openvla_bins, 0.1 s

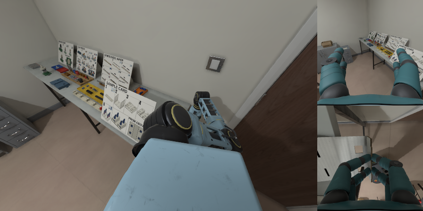R 251 105 785, -3 71 70, 83 41 -37, 0, tips 19 -4 127, 19 8 130, -19 8 131, -19 -4 129. L -421 193 -21, -48 -56 68, 88 -28 38, 112, tips 19 66 131, 19 -66 131, -19 -66 131, -19 66 131. Base. Head -80 44. Camera 641, 0 -72 -70

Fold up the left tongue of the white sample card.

129 129 127 135 121 136 0 128 128 128 128 128 128 128 128 128 128 128 128 128 128 128 128 128 128 255 128 128 128 128 128 128 128 128 128 128 128 128 128 128 128 128 128
